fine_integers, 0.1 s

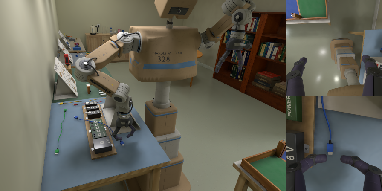R 241 -344 38, 0 0 -100, -11 99 0, 27, tips 0 -23 130, 0 21 130. L 380 153 450, 0 0 -100, 0 -100 0, 126, tips 0 75 146, 0 -74 147. Base. Camera 1049 -574 705, -84 34 -43, 36 93 4
24140,-34392,3810,1691,-31352,-72,2706,0,-2309,13023,0,2057,12996,38049,15256,45007,-31406,-1,34,12610,0,7457,14601,0,-7405,14655,0,0,0

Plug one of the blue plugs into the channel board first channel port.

23686,-35307,2854,1840,-31371,-84,2254,0,-2071,12882,0,1513,12803,38019,15231,45023,-31414,-2,15,12610,0,7457,14601,0,-7405,14655,0,1,2
